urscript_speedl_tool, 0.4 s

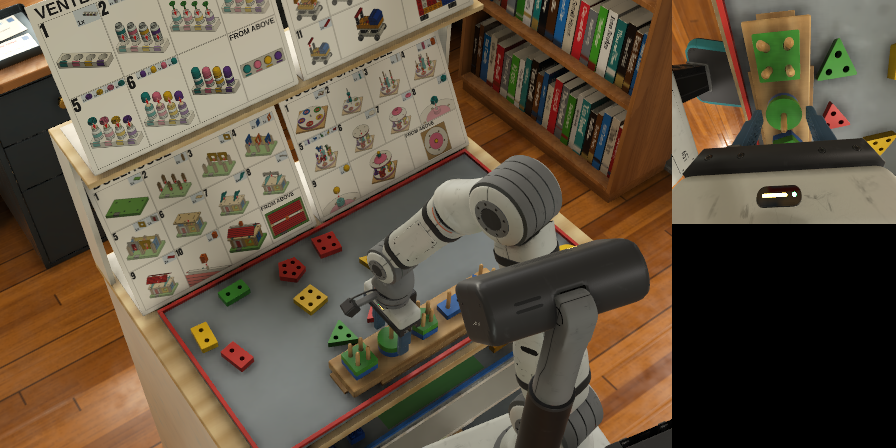R 58 1394 991, 0 100 0, -57 0 82, 62. Base. Camera 2299, -2 74 68, 100 3 0

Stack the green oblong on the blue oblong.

speedl(in_tool([0.025, 0.044, -0.115, 0.00, 0.00, 0.00]), a=5)
rq_move(111)
set_base([0.000, 0.000, 0.000])
